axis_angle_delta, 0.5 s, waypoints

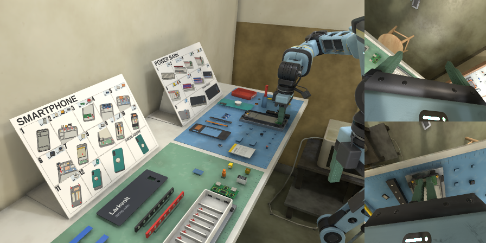R 310 -298 856, 0 0 -100, 36 93 0, 8. L 290 389 1041, 0 0 -100, -25 97 0, 110. Base. Camera 530 855 1418, 16 -87 -46, -98 -17 0

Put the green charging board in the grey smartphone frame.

right position: -0.1 0.0 0.6; gripper: 0.6
left position: 0.0 0.0 0.0
base: 0.0 0.0 0.0
